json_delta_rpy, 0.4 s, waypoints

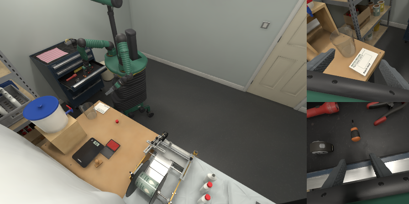R 399 -424 130, 16 -37 -91, -92 -39 0, 58. L 336 391 373, 76 -30 -57, -57 -74 -36, 110. Base. Camera 529 1473 1326, -37 -56 -74, -83 55 -1

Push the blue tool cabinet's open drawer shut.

{"right": {"position": {"x": -35.8, "y": 85.3, "z": -14.5}, "rotation": {"roll": -0.2, "pitch": 0.2, "yaw": -0.1}}, "left": {"position": {"x": 0.1, "y": 0.5, "z": -0.1}}, "base": {"forward": 0.0, "left": -0.2, "turn_left": 0.0}}
